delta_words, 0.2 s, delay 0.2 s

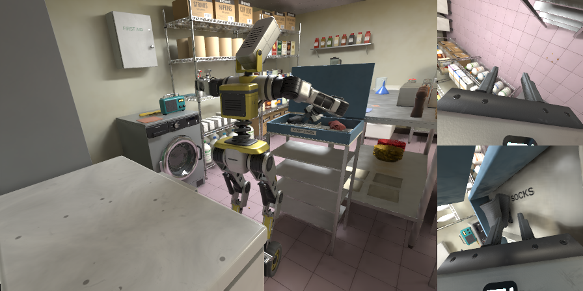R 589 415 1550, -38 65 66, 39 76 -53, 32. L 223 290 1678, 33 82 47, -48 58 -66, 50. Base. Camera 1266, -2 34 94, 100 6 0

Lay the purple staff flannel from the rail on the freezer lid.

R right 11 up 19 near 16 tipnear 2 tipright 1 B500500500
